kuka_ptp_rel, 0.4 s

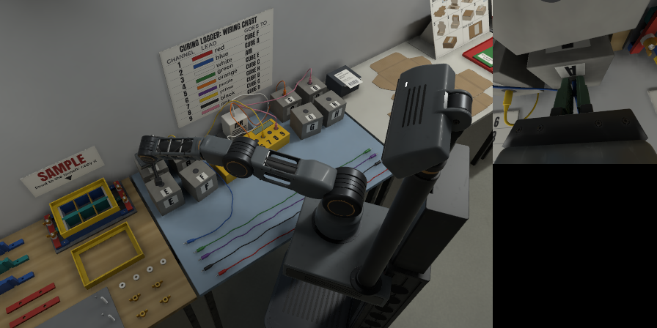R joints -1 75 34 -23 50 50, 776 -49 122, 39 -30 -87, 61 80 0, 10. Torso joints 548. Base. Camera 79 667 1242, 24 -57 -78, -94 -34 -4

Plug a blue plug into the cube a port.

PTP_REL {A1 -0.01, A2 0.44, A3 -0.52, A4 0.23, A5 0.18, A6 -0.21}
GRIP(25.1)
